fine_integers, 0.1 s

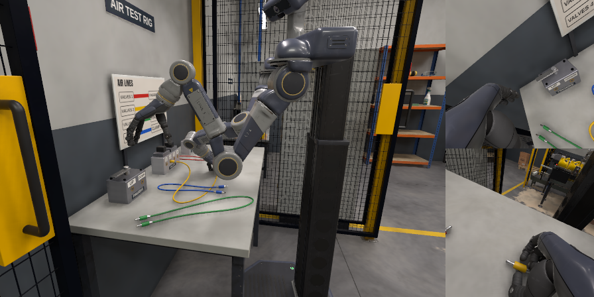R 339 -215 -2, 0 -37 -93, -100 0 0, 11, tips 17 29 107, 17 66 108, 6 43 74, -10 40 66, -22 40 59. L 498 237 262, 0 0 -100, -100 0 0, 96, tips 15 12 123, 21 -106 124, 4 -106 125, -13 -107 122, -28 -104 102. Base. Camera 210 941 430, 9 -96 -26, -100 -9 0
33857,-21509,-193,20186,-20101,3809,1079,1748,2873,10661,1749,6568,10775,629,4334,7376,-972,4020,6578,-2162,3962,5904,49797,23746,26238,22201,-22200,-7,9600,1501,1199,12308,2112,-10567,12423,401,-10621,12530,-1257,-10690,12154,-2817,-10437,10222,0,0,0

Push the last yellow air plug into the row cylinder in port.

33803,-21447,-484,20198,-20109,3822,1077,1745,2879,10660,1697,6628,10790,627,4366,7326,-974,4011,6574,-2146,3963,5913,49835,23737,26219,22209,-22208,-7,9600,1501,1199,12308,2112,-10567,12423,401,-10621,12530,-1257,-10690,12154,-2817,-10437,10222,8,-5,0
